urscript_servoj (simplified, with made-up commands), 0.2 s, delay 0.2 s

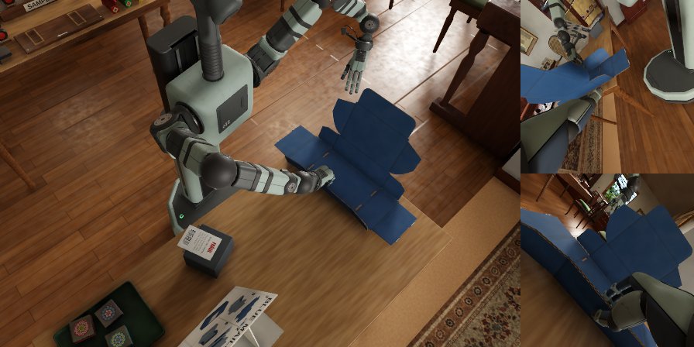R joints 119 15 42 101 -5 -14 -75, 466 65 832, 3 21 -98, 12 97 21, 8, tips 13 26 105, 17 47 106, 4 46 106, -10 47 103. L joints 156 27 -68 101 -60 -53 -90, 297 486 904, -6 12 -99, -42 90 14, 25, tips 46 -87 63, 23 -120 82, 4 -129 86, -15 -122 82. Torso joints 605. Base. Camera 770 -635 2017, -34 42 -84, 76 65 1
right: servoj([2.0791, 0.2603, 0.7360, 1.7630, -0.0806, -0.2453, -1.3058])
right: rq_move(230)
right: set_thumb([0.013, 0.026, 0.105])
right: set_index([0.017, 0.047, 0.106])
right: set_middle([0.004, 0.046, 0.106])
right: set_ring([-0.010, 0.047, 0.103])
left: servoj([2.7295, 0.4752, -1.1895, 1.7588, -1.0544, -0.9237, -1.5675])
left: rq_move(176)
left: set_thumb([0.046, -0.087, 0.063])
left: set_index([0.023, -0.120, 0.082])
left: set_middle([0.004, -0.129, 0.086])
left: set_ring([-0.015, -0.122, 0.082])
set_torso([0.605])
set_base([0.000, 0.000, 0.0000])

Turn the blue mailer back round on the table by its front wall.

right: rq_move(255)
right: set_thumb([0.013, 0.035, 0.103])
right: set_index([0.017, 0.038, 0.104])
right: set_middle([0.004, 0.040, 0.104])
right: set_ring([-0.010, 0.040, 0.103])
left: set_thumb([0.047, -0.087, 0.063])
left: set_ring([-0.015, -0.122, 0.081])
set_base([0.000, 0.000, -0.0003])
